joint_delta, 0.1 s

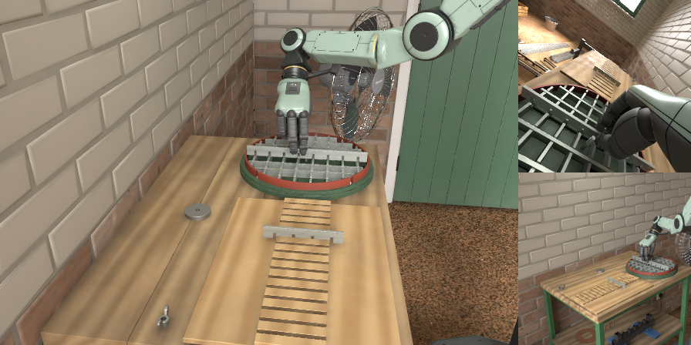R joints 48 35 50 37 -106 -113, 508 -303 57, 0 10 -100, 35 93 9, 0, tips 20 48 148, 31 65 150, 9 66 149, -13 51 67. Torso joints 793. Base. Camera 776 733 514, -14 -88 -44, -99 16 -1

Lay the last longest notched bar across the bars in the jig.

R501504489499505495500t502525489i497485493m499489495r500499500 B500500500
